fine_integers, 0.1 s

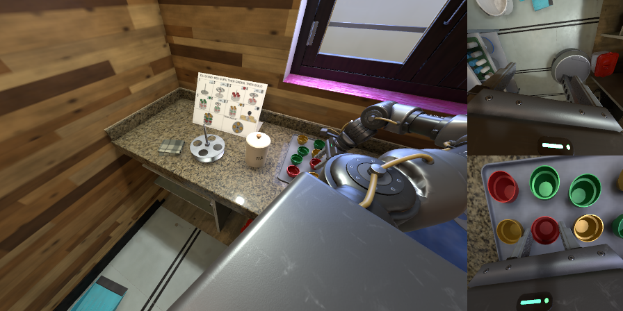R 186 -655 59, 30 17 -94, 49 -87 0, 51. L 337 458 241, 0 0 -100, 0 -100 0, 110. Base. Head -43 47. Camera 109 -55 602, 50 -47 -73, -68 -73 0
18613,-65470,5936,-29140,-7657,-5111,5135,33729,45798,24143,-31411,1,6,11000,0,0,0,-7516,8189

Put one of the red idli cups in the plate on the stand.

19229,-65316,8922,-28984,-7606,-5464,4138,33710,45862,24122,-31419,1,1,11000,6,-1,0,-7496,8198
